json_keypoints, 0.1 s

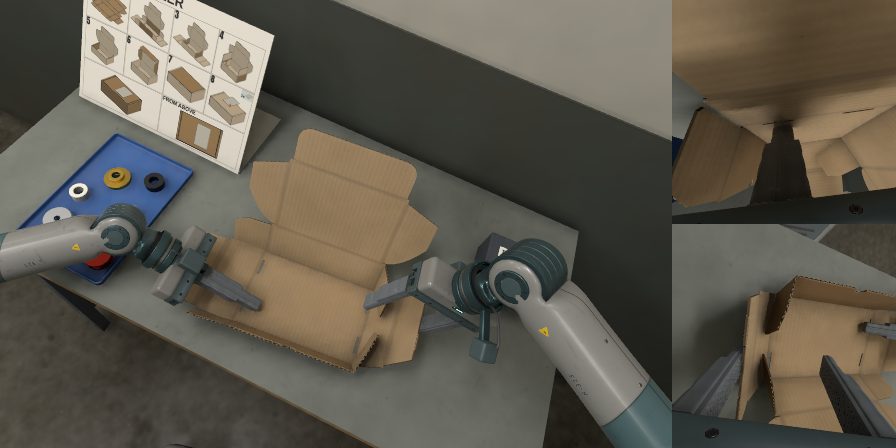R 526 -298 128, 1 39 -92, 10 92 39, 84. L 522 -56 19, -9 -86 -50, 99 -11 0, 0. Camera 266 -156 806, 51 -2 -86, 20 -97 14
{"right": {"points": [524.4, -344.4, 238.9, 520.4, -345.3, 108.2, 531.2, -250.2, 148.4]}, "left": {"points": [532.8, 47.6, 79.3, 531.8, -56.6, 18.9, 511.9, -54.5, 18.9]}}

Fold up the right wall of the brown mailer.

{"right": {"points": [524.6, -321.4, 223.8, 523.3, -326.5, 93.2, 535.2, -230.6, 130.4]}, "left": {"points": [531.3, 46.0, 65.0, 529.5, -55.6, 0.3, 509.4, -53.4, 0.5]}}
